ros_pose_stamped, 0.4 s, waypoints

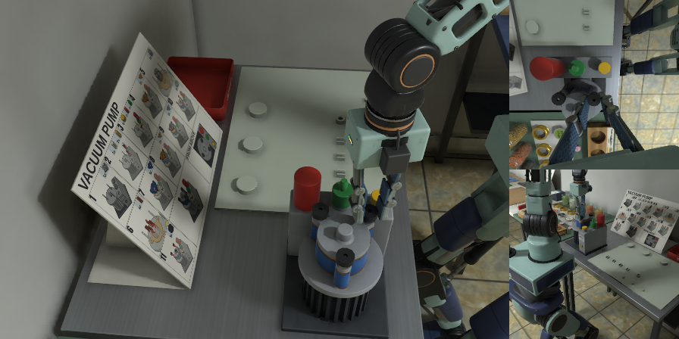R 393 118 212, 0 0 -100, -100 -8 0, 25. Base. Camera 602 641 873, -4 -68 -73, -100 9 -2
pose: {position: {x: 0.3929, y: 0.1182, z: 0.2120}, orientation: {x: 0.733, y: -0.680, z: -0.001, w: 0.000}}
gripper: {position: 0.0252}
base: {forward: 0.0000, left: 0.0000, turn_left: 0.000}

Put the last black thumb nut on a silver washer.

pose: {position: {x: 0.3937, y: 0.1174, z: 0.2110}, orientation: {x: 0.459, y: -0.888, z: 0.003, w: 0.000}}
gripper: {position: 0.0004}
